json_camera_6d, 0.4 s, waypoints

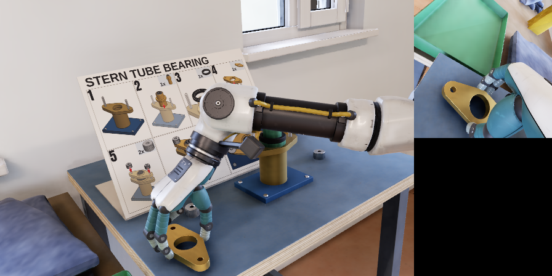R -36 169 602, 10 93 34, -88 24 -41, 52, tips 15 12 125, 24 79 125, 6 79 126, -10 43 56, -22 42 51. Base. Camera 383, -9 -93 -34
{"arm": {"position": [-0.036, 0.169, 0.602], "rotation": [0.468, 0.260, -0.845, -0.878, 0.242, -0.412], "gripper": 0.052, "thumb": [0.015, 0.012, 0.125], "index": [0.024, 0.079, 0.125], "middle": [0.006, 0.079, 0.126], "ring": [-0.010, 0.043, 0.056], "little": [-0.022, 0.042, 0.051]}, "base": [0.000, 0.000, 0.000]}

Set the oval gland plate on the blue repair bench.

{"arm": {"position": [-0.036, 0.173, 0.604], "rotation": [0.468, 0.261, -0.844, -0.878, 0.242, -0.412], "gripper": 0.037, "thumb": [0.017, 0.039, 0.120], "index": [0.023, 0.066, 0.123], "middle": [0.006, 0.064, 0.122], "ring": [-0.010, 0.043, 0.055], "little": [-0.021, 0.041, 0.052]}, "base": [0.000, 0.000, 0.000]}
